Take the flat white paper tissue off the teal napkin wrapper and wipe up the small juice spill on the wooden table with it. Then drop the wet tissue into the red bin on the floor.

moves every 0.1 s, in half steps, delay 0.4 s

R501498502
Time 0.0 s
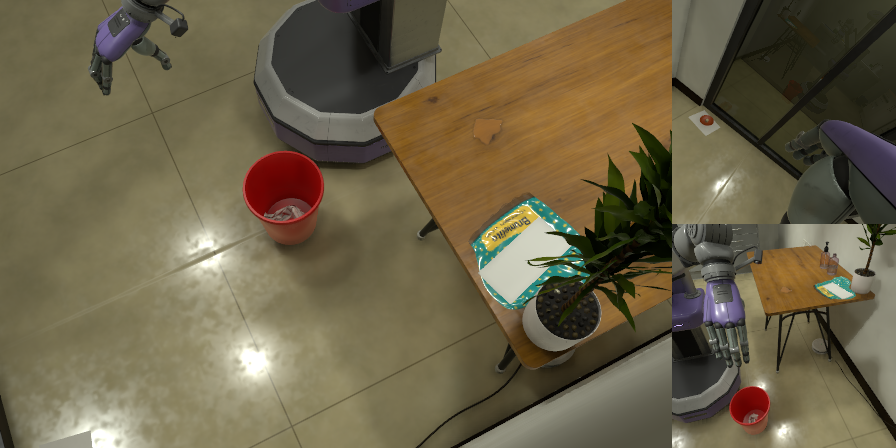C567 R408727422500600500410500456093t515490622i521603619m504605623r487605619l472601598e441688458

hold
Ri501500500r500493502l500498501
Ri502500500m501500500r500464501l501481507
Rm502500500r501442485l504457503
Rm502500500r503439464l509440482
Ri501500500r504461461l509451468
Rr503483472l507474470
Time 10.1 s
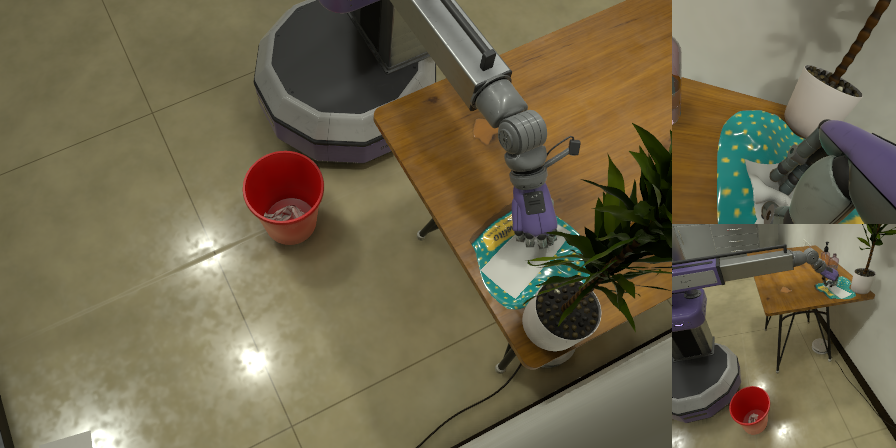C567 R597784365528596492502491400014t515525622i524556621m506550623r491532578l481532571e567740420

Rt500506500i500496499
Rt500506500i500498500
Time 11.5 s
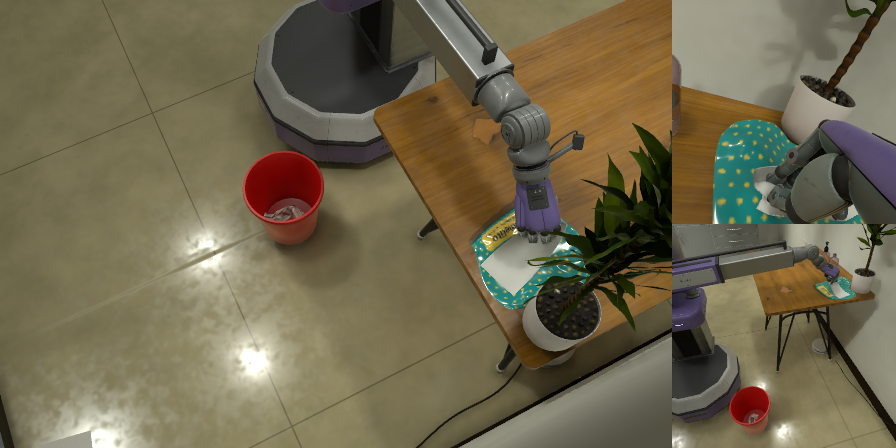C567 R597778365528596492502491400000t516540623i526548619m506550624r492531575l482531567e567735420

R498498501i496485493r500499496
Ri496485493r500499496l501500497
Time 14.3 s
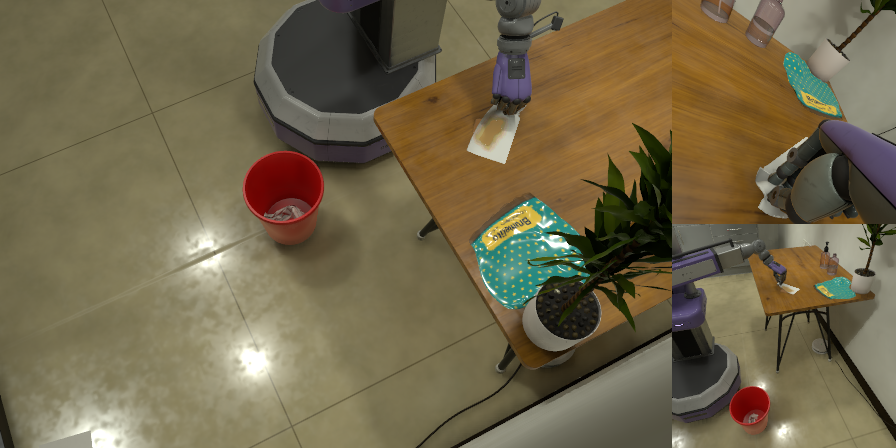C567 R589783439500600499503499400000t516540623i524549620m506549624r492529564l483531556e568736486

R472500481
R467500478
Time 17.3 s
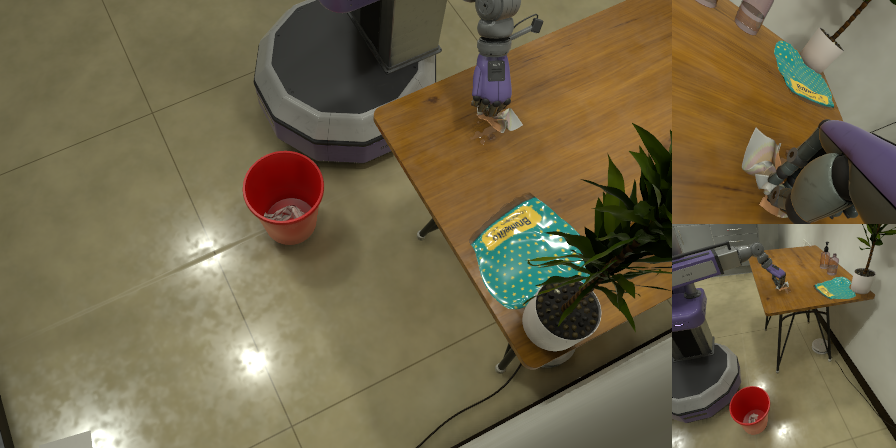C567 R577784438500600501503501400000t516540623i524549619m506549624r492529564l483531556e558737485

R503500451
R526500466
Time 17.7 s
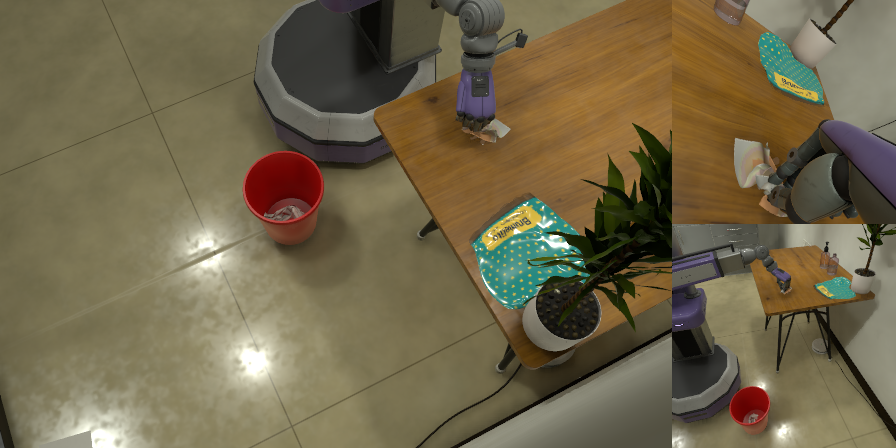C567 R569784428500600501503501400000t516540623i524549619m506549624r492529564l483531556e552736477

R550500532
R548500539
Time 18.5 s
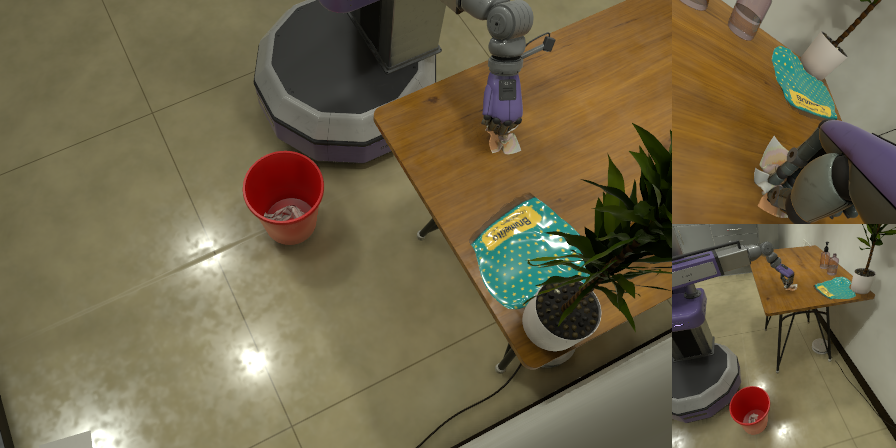C567 R584784428499600500503500400000t516540623i524549620m506549624r492529564l483531556e565736476

R456500469
R457500458
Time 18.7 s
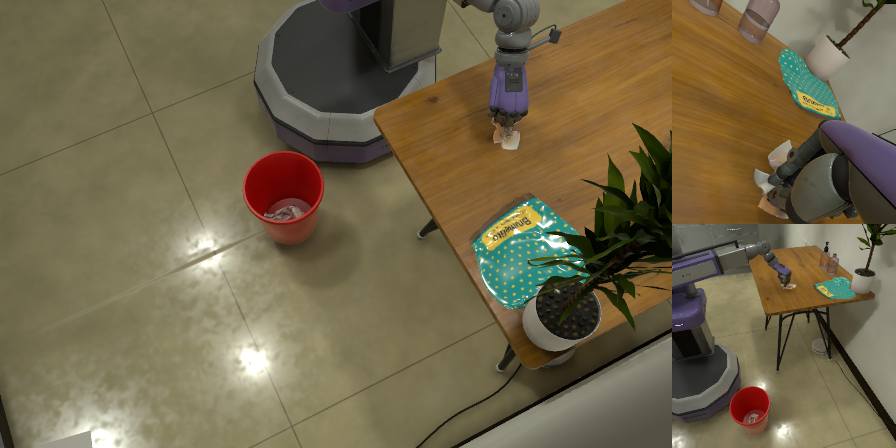C567 R587784433499600500503500400000t516540623i524549620m506549624r492529564l483531556e567736481

R459500455
R459500457
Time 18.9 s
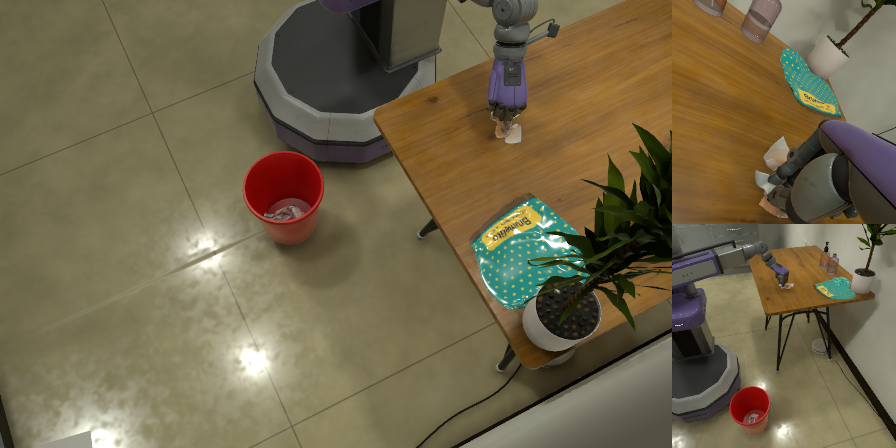C567 R585784435500600500503500400000t516540623i524549620m506549624r492529564l483531556e565736483

R457500458
R457500458
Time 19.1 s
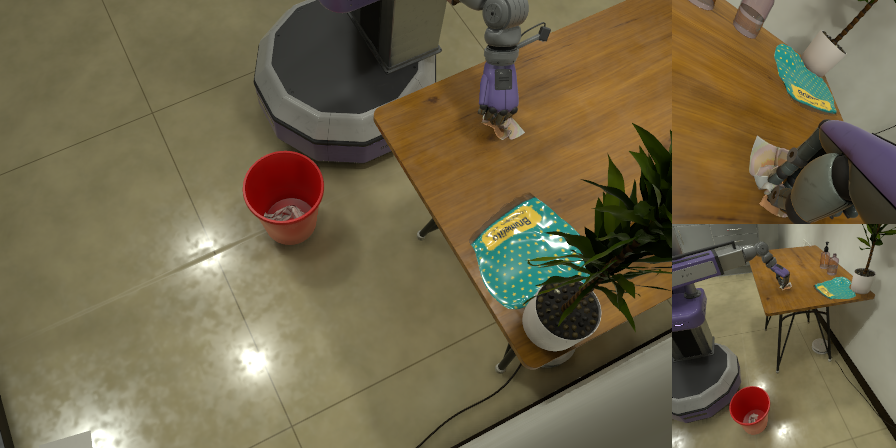C567 R581784432500600501503501400000t516540623i524549619m506549624r492529564l483531556e561736480

R455500458
R464500468
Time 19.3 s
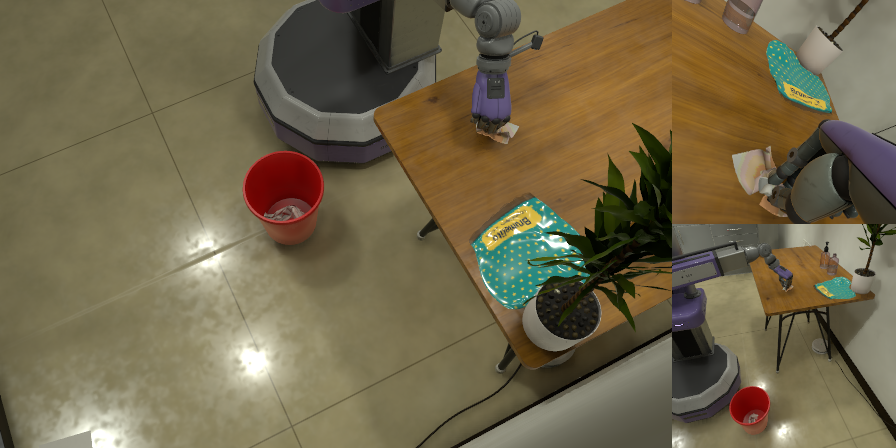C567 R576784427500600501503501400000t516540623i524549619m506549624r492529564l483531556e558736476

R481500484
hold
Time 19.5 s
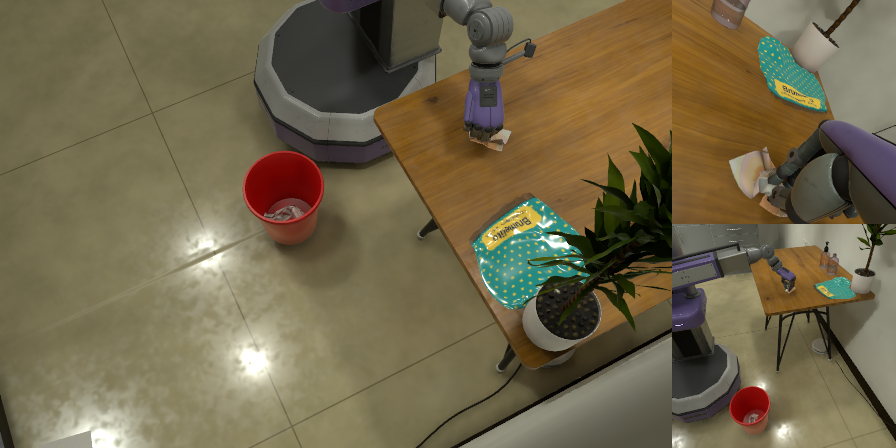C567 R572784423500600501503501400000t516540623i524549619m506549624r492529564l483531556e555736471

hold
hold
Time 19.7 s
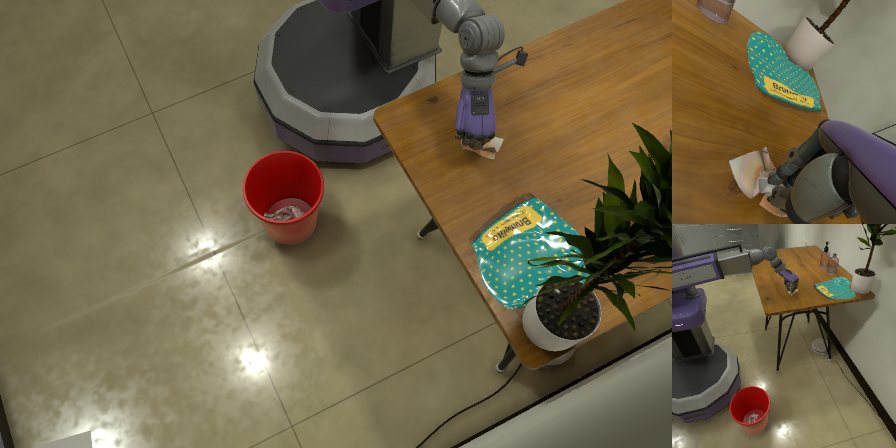C567 R568784418500600501503501400000t516540623i524549619m506549624r492529564l483531556e551736467

R496476499
R486454495
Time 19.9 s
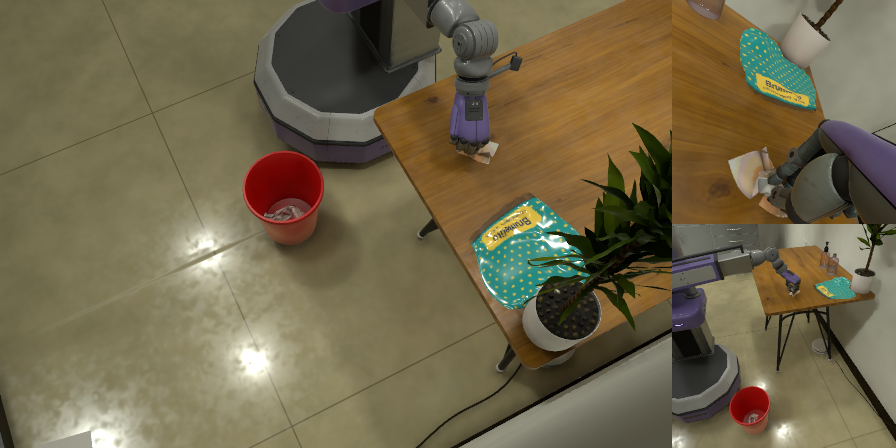C567 R566784416500600501503501400000t516540623i524549619m506549624r492529564l483531556e549736466

R463442494
R436442495502500501500
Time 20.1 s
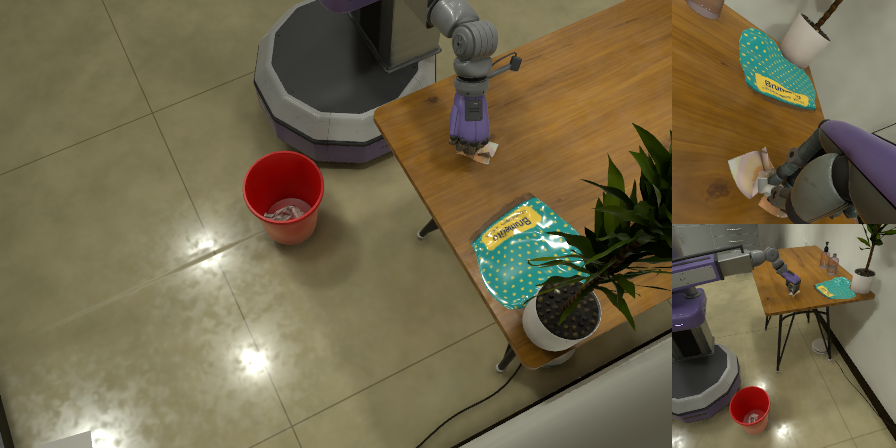C567 R566784416500600501503501400000t516540623i524549619m506549624r492529564l483531556e549736466

R414458497504500501500
R400478498504500501500
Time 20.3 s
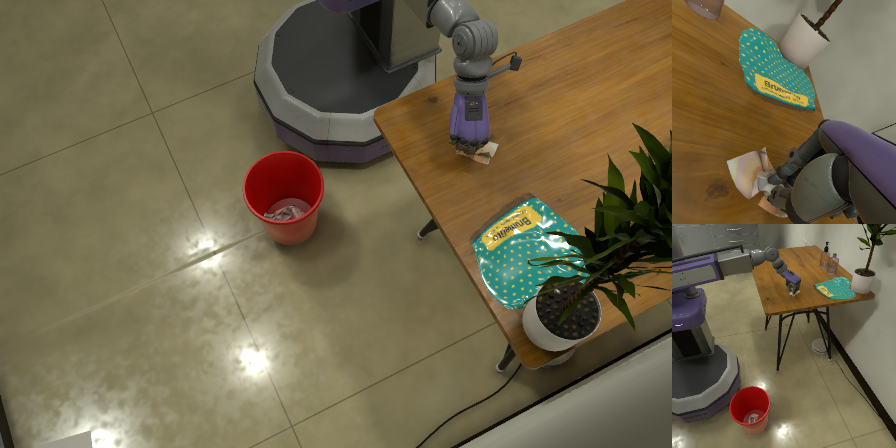C567 R565783416500600501503501400000t516540623i524549620m506549624r492529564l483531556e549735465

R395498502504500501500
R395512504
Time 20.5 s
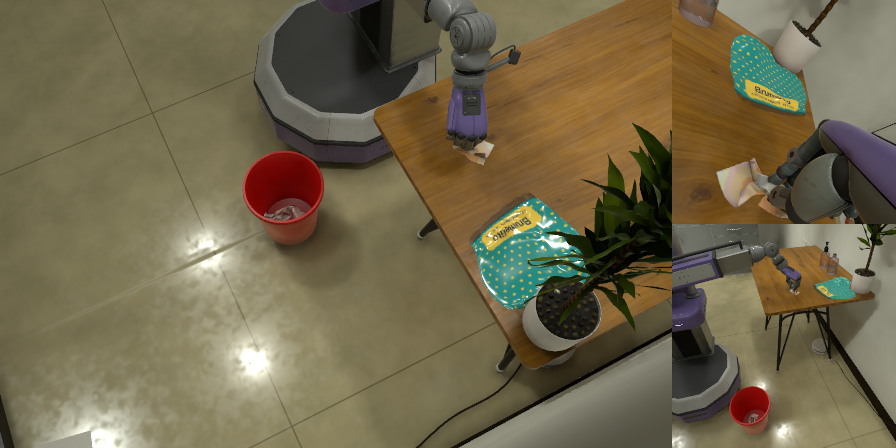C567 R562776415500600501503501400000t516540623i524549619m506549624r492529564l483531556e546730465

R398526505502500501500
R399536509502498501500
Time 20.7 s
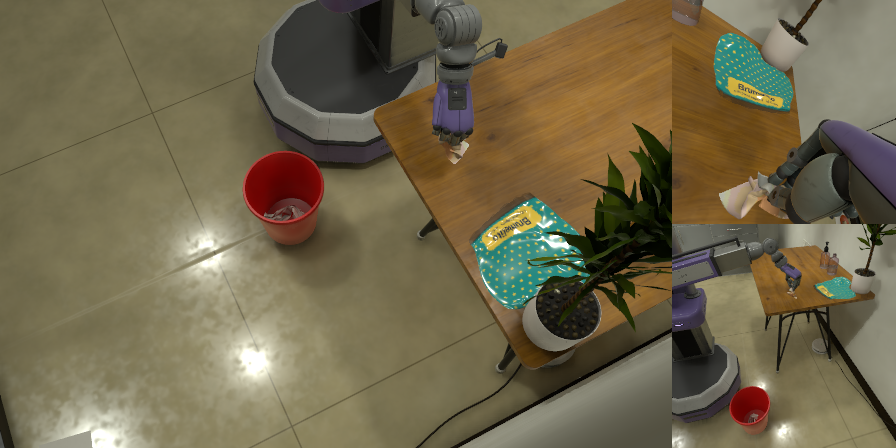C567 R553772414499600502503502400000t516540623i524549619m506549624r492529564l483531556e539725464

R404546512502498501500
R409552515502498499500
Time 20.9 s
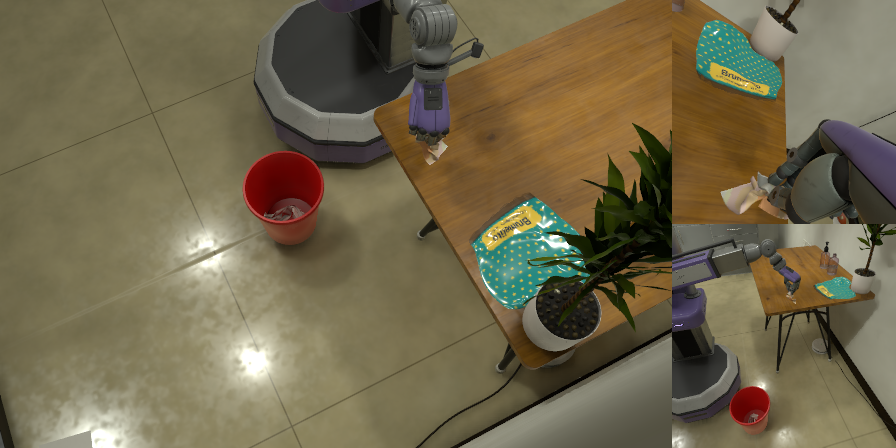C567 R542771415499600504503504400000t516540623i524549620m506549624r492529564l483531556e529725464

R414558518502498499500
R418564520500498500500
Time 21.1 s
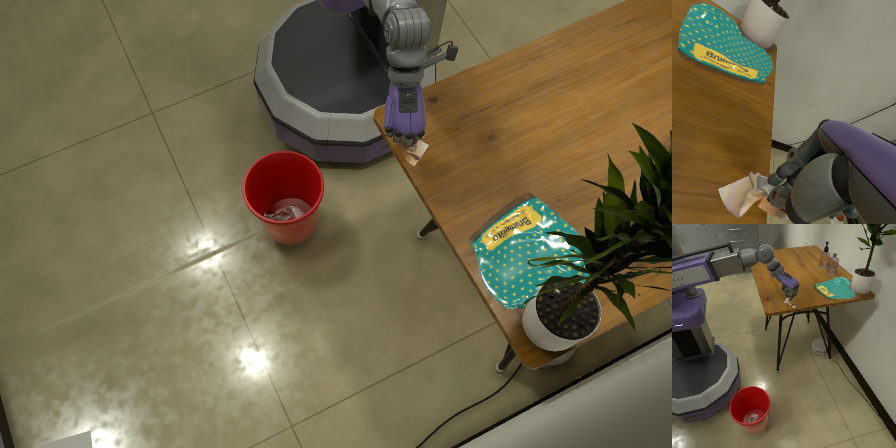C567 R530774415499600505503505400000t516540623i524549620m506549624r492529564l483531556e520727464

R425568523500498500500
R428574524500498500500
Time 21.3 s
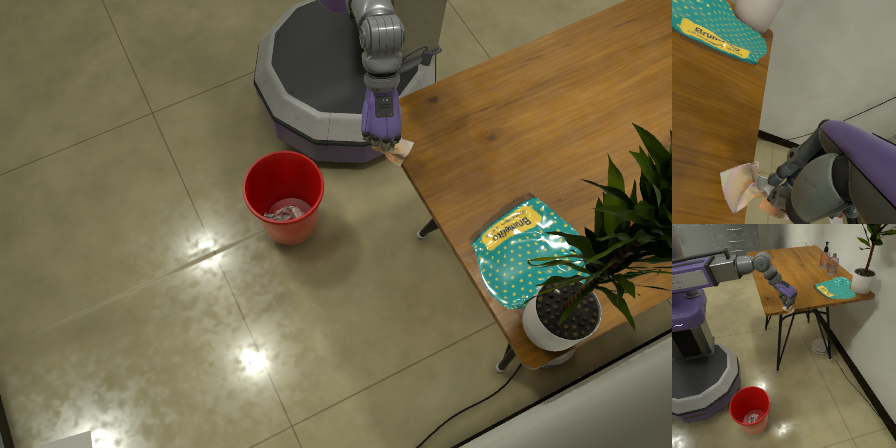C567 R520779416499600506504506400000t516540623i524549620m506549624r492529564l483531556e511731466

R432578525499496498500
R437580528498496499500
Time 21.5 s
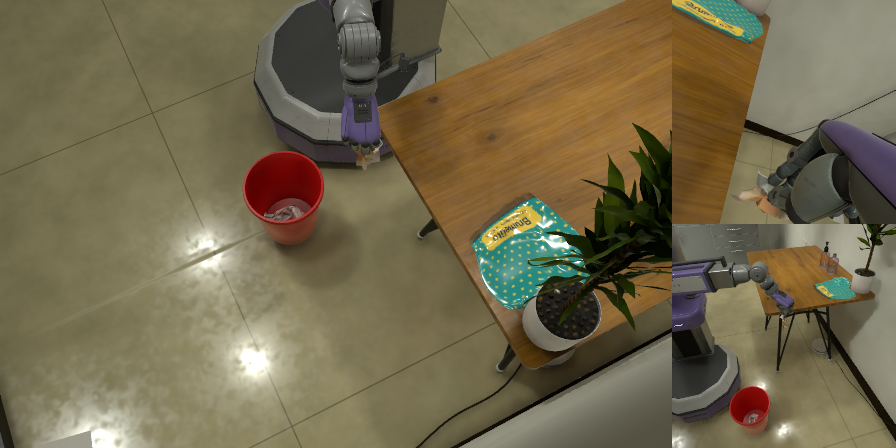C567 R510786418500600506505506400000t516540623i524549620m506549624r492529564l483531556e503737467

R444582530498498499500
R448584531498498499500
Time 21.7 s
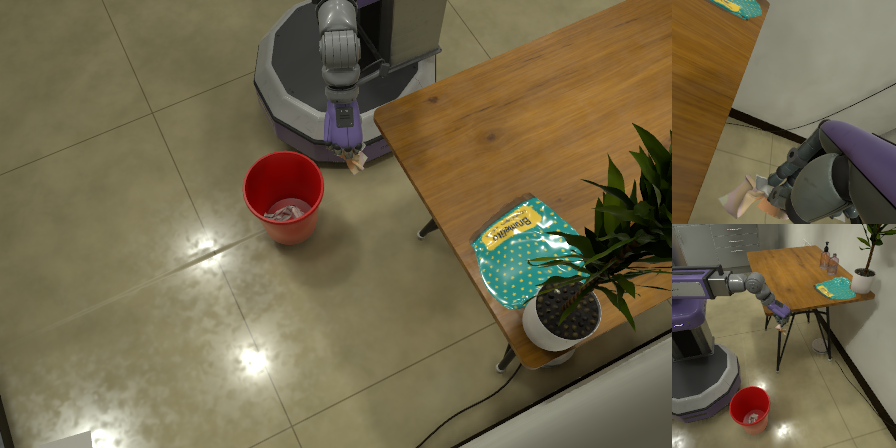C567 R502793420500600506506506400000t516540623i524549620m506549624r492529564l483531556e496743470

R451588532
R455588533498498501500
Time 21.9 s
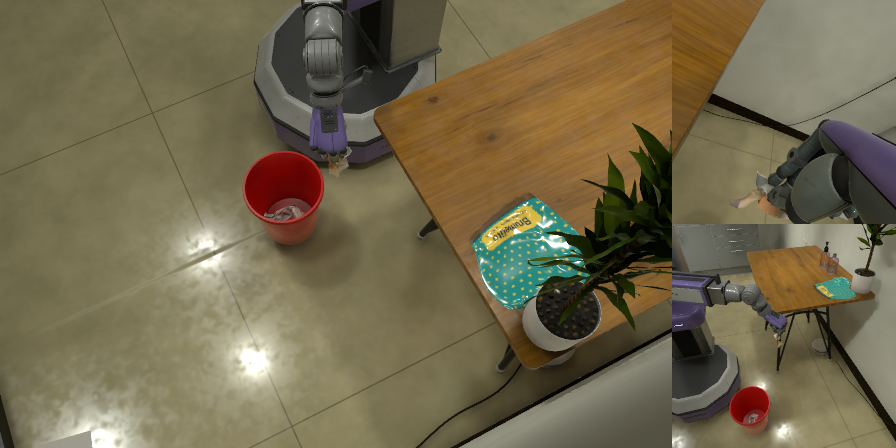C567 R495802423501600506508506400000t516540623i524549619m506549624r492529564l483531556e489750472

R460590534
R460590536498498499500
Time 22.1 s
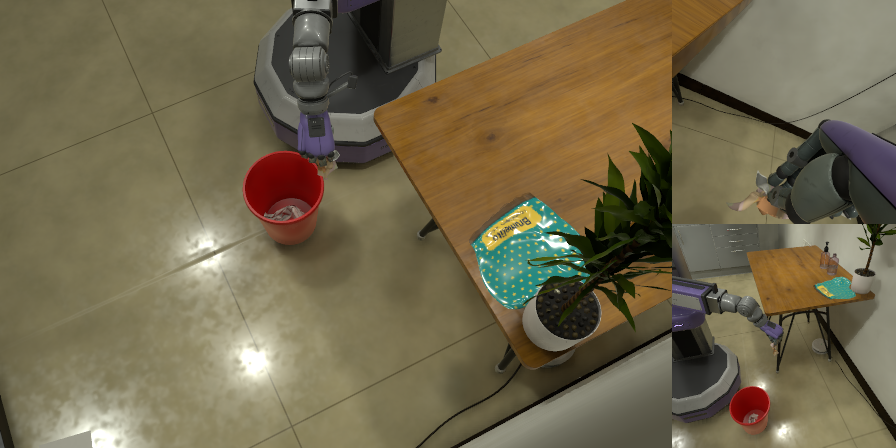C567 R489811426501600505509505401000t516540623i524549619m506549624r492529564l483531556e484758476

R463590539
R466588541
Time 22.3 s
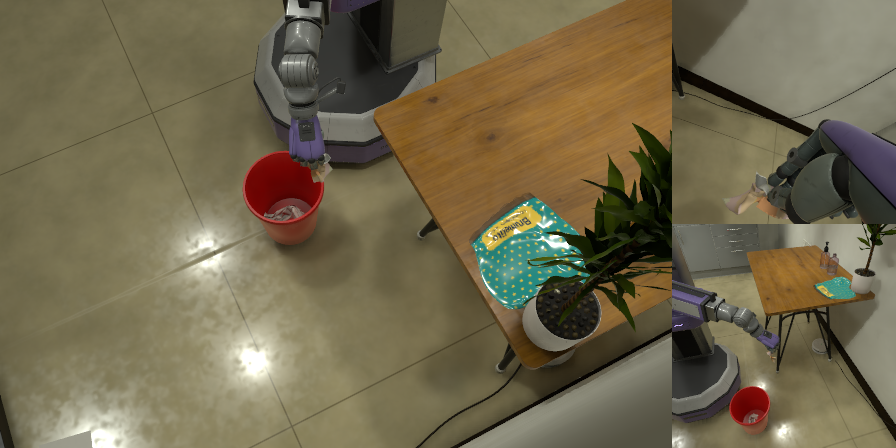C567 R483821429502600504509504401000t516540623i524549619m506549624r492529564l483531556e479766479

R466588541
R464588541501498502500
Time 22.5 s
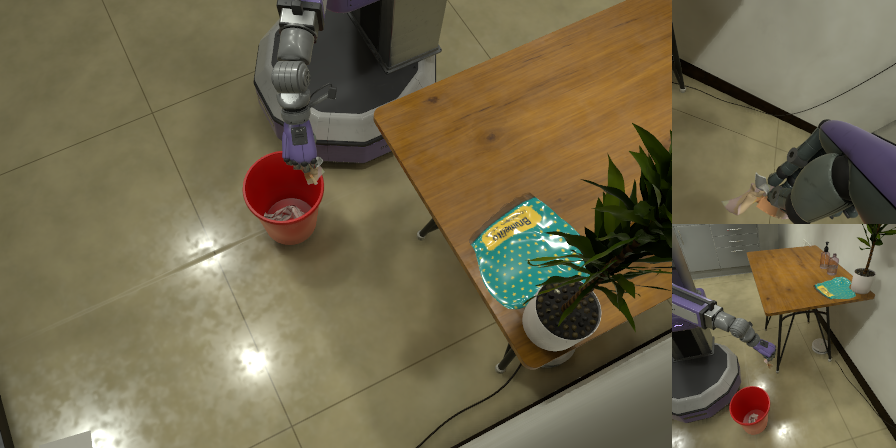C567 R479831433502600504510504401000t516540623i524549619m506549624r492529564l483531556e475774482

R464588543
R463588546
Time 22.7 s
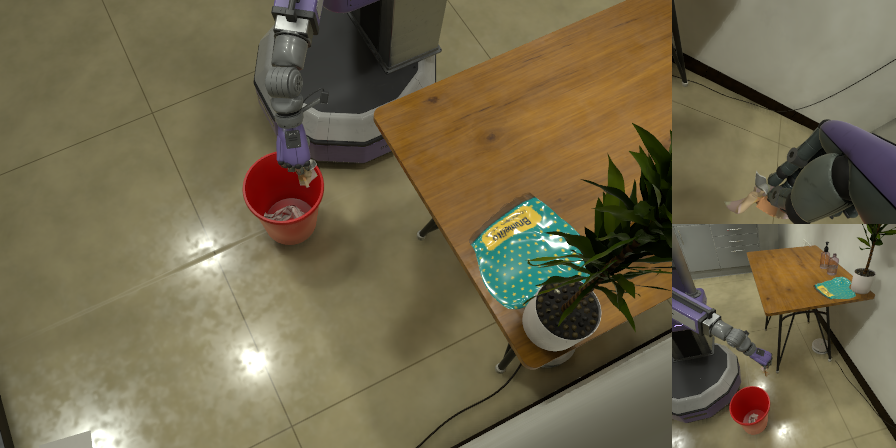C567 R475841437503600503511503401000t516540623i524549619m506549624r492529564l483531556e471782486

R463584546
R462578544501500502500
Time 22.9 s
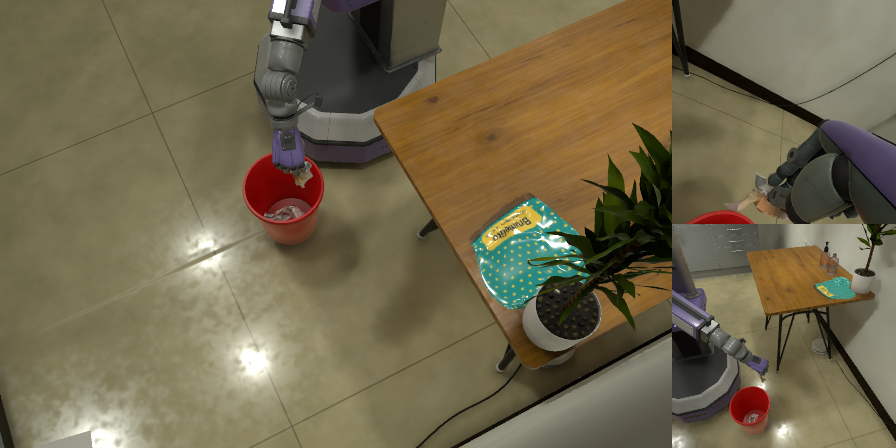C567 R471851441503600503511502401000t516540623i524549619m506549624r492529564l483531556e468790489

R466562536
R474546528501500502500
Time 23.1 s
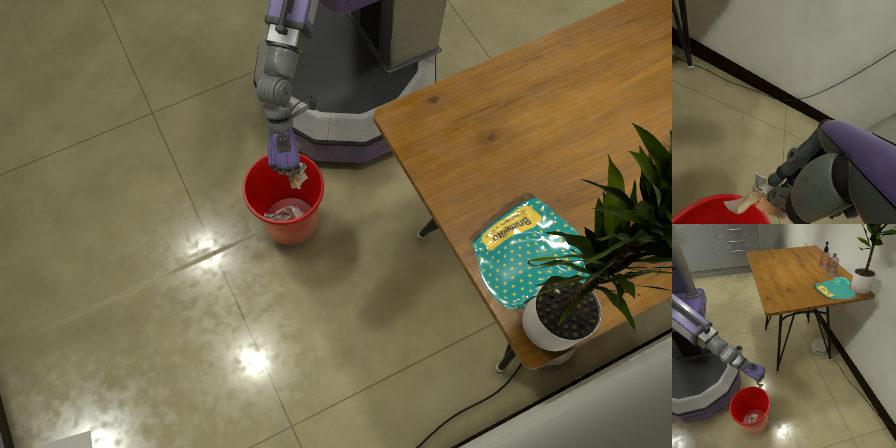C567 R467861446502600503512503401000t516540623i524549619m506549624r492529564l483531556e465798492

R482528517
R490514509
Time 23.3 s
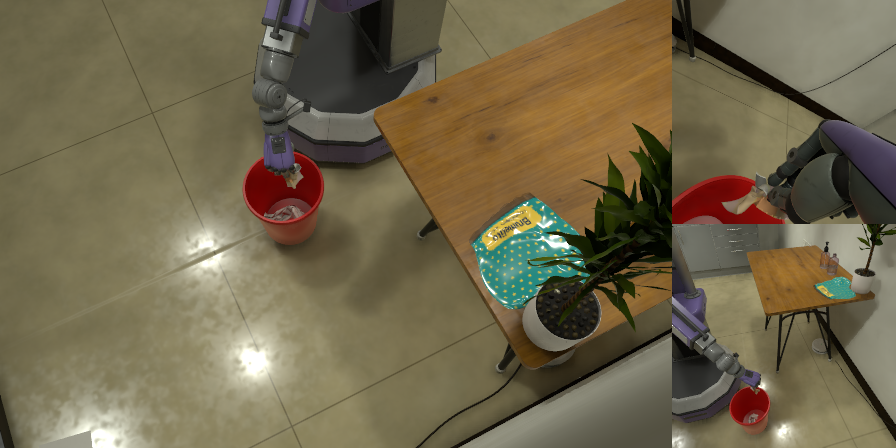C567 R463871450502600503512502401000t516540623i524549619m506549624r492529564l483531556e462806496

R495504505
hold
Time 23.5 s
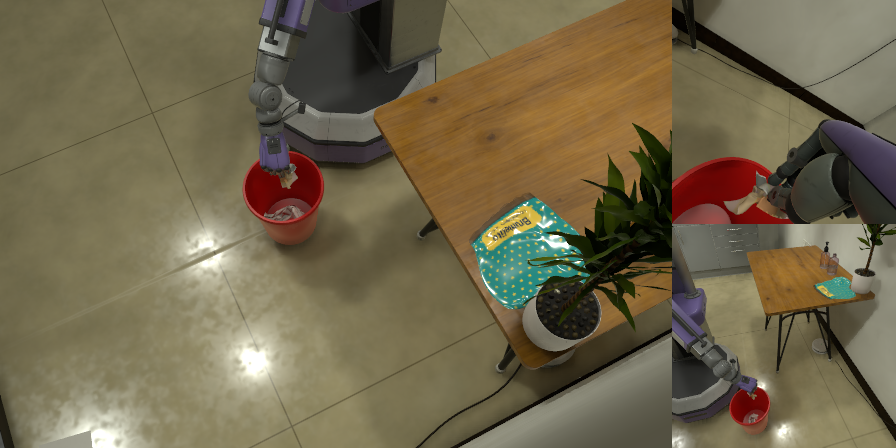C567 R459878454502600503512502401000t516540623i524549619m506549624r492529564l483531556e459813499

R500498500
hold
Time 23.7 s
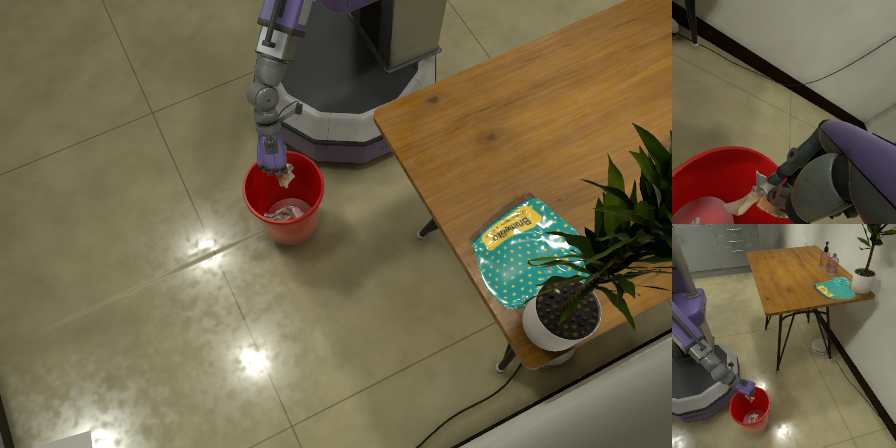C567 R457882456501600503512503401000t516540623i524549619m506549624r492529564l483531556e457816500

hold
hold
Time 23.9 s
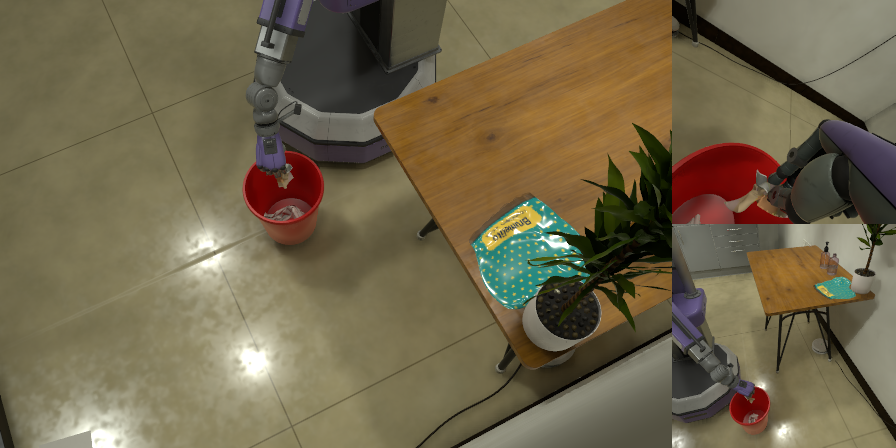C567 R456883457501600503512503401000t516540623i524549619m506549624r492529564l483531556e457816501

hold
R502500501
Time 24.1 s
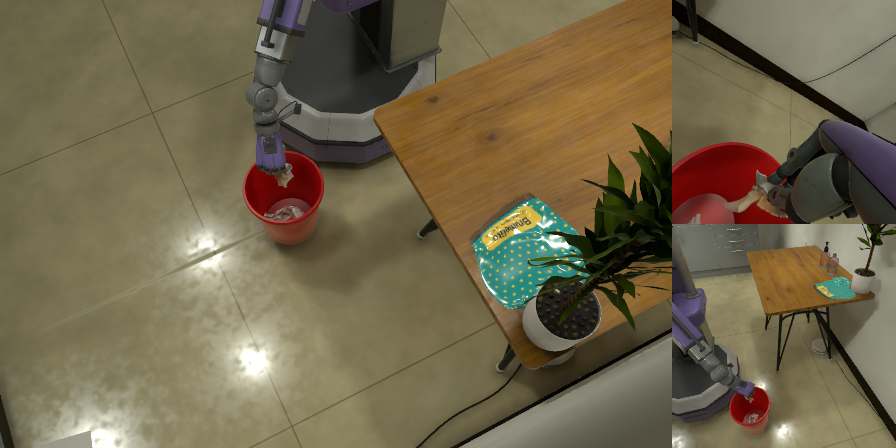C567 R456883457501600503512503401000t516540623i524549619m506549624r492529564l483531556e457816501

hold
R500498500
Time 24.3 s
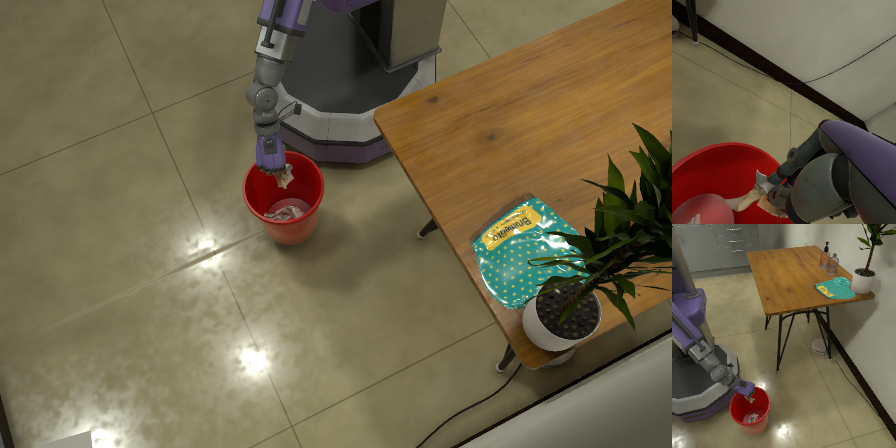C567 R456883457501600503512503401000t516540623i524549619m506549624r492529564l483531556e457816501

hold
hold
